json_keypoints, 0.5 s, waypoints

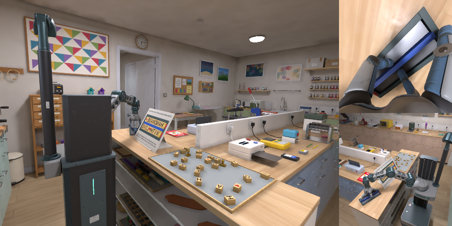R 437 -553 30, 0 0 -100, -41 -91 0, 23, tips 0 -20 157, 123 0 138, 0 21 158, -124 0 138. Base. Camera -1083 192 417, 78 -61 -13, -61 -79 3
{"arm": {"points": [436.7, -553.2, 150.4, 445.6, -533.7, 30.4, 428.3, -572.6, 30.4], "thumb": [0.0, -20.4, 157.1], "index": [123.4, 0.0, 138.1], "middle": [0.0, 21.1, 157.7], "ring": [-123.9, 0.0, 138.2]}, "base": [0.0, 0.0, 0.000]}

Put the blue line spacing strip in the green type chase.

{"arm": {"points": [437.2, -551.2, 195.3, 446.7, -521.3, 75.2, 428.2, -581.5, 75.3], "thumb": [0.0, -34.4, 158.1], "index": [123.7, 0.0, 137.8], "middle": [0.0, 34.2, 157.7], "ring": [-124.2, 0.0, 137.8]}}
